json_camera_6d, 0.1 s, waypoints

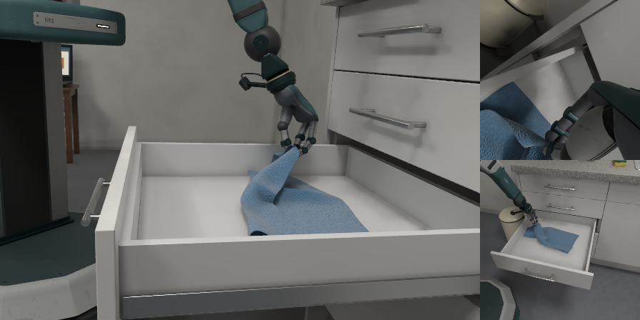R 119 -16 892, -11 98 -14, 90 16 40, 0, tips 15 29 123, 20 44 123, 5 44 124. Camera 738, 5 -97 -23
{"arm": {"position": [0.119, -0.016, 0.892], "rotation": [-0.419, 0.077, 0.905, 0.901, 0.157, 0.404], "gripper": 0.000, "thumb": [0.015, 0.029, 0.123], "index": [0.020, 0.044, 0.123], "middle": [0.005, 0.044, 0.124]}}

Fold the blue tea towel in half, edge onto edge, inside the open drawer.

{"arm": {"position": [0.071, -0.048, 0.874], "rotation": [-0.395, 0.075, 0.915, 0.912, 0.152, 0.381], "gripper": 0.000, "thumb": [0.016, 0.036, 0.122], "index": [0.020, 0.040, 0.122], "middle": [0.004, 0.043, 0.123]}}
